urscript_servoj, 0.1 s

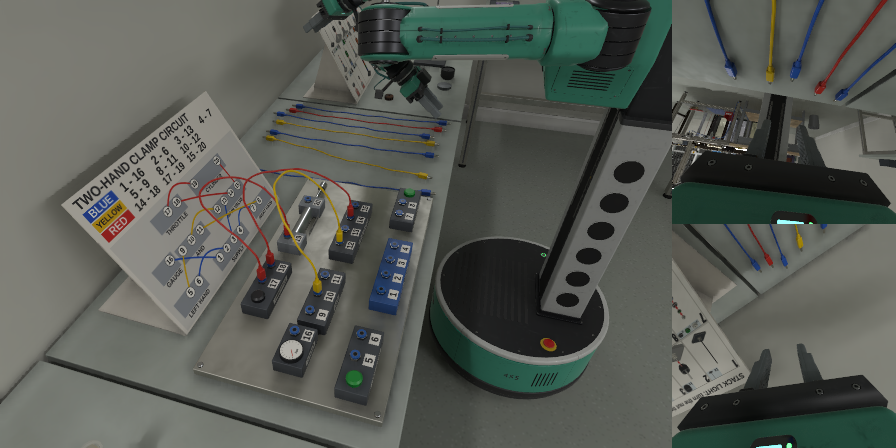R joints 92 28 -96 94 41 -71 -81, 768 -97 259, 78 -4 -63, 25 94 25, 38. L joints 89 13 -115 96 135 -77 68, 373 -10 97, -73 -1 -68, 1 -100 0, 39. Torso joints 652. Base. Camera 291 1210 684, 23 -73 -65, -96 -29 -1
servoj([1.6136, 0.4809, -1.6788, 1.6395, 0.7177, -1.2316, -1.4097]) # right
rq_move(167) # right
servoj([1.5545, 0.2306, -2.0047, 1.6707, 2.3485, -1.3445, 1.1815]) # left
rq_move(165) # left
set_torso([0.652])
set_base([0.000, 0.000, 0.0000])

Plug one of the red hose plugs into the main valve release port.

servoj([1.6297, 0.4640, -1.7251, 1.5930, 0.7103, -1.1593, -1.5516]) # right
servoj([1.4834, 0.1632, -2.0013, 1.5669, 2.3712, -1.3650, 1.1616]) # left
set_torso([0.658])
set_base([0.000, 0.000, -0.0001])
